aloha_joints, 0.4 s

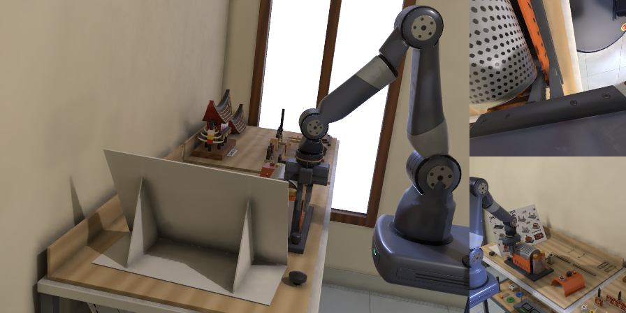R joints -8 21 114 -1 45 101, 375 42 114, 0 -2 -100, -100 4 0, 9. Torso joints 473. Base. Camera 350 1411 634, 15 -95 -28, -98 -18 9
[-0.140, 0.371, 1.993, -0.021, 0.781, 1.764, 0.08, 0.473, 0.000, 0.000, 0.000]

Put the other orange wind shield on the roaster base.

[-0.137, 0.245, 1.928, -0.019, 0.970, 1.752, 0.09, 0.473, 0.000, 0.000, 0.000]
